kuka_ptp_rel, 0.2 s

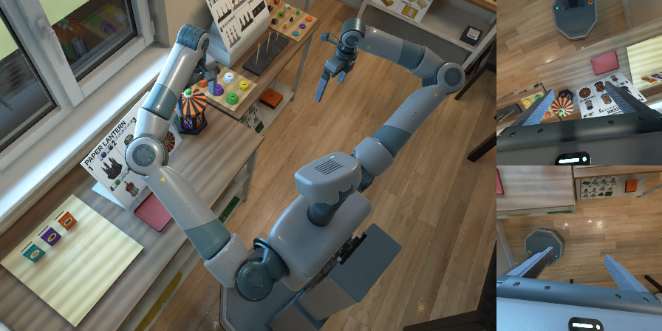R joints 13 112 12 120 -58 100 -148, 362 -483 475, 0 0 -100, 0 -100 0, 128. L joints 109 4 -71 70 -78 115 -108, 603 -34 532, 0 0 -100, 0 100 0, 128. Torso joints 735. Base. Camera -9 459 1490, 29 -41 -87, -70 -70 9

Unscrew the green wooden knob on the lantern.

R: PTP_REL {A1 -0.12, A2 0.20, A3 0.16, A4 0.14, A5 0.15, A6 -0.13, A7 0.16}
L: PTP_REL {A1 -0.03, A2 0.22, A3 0.07, A4 0.26, A5 0.06, A6 0.00, A7 0.07}
SET_base({forward 35.9, left -18.2, turn_left -6.63})
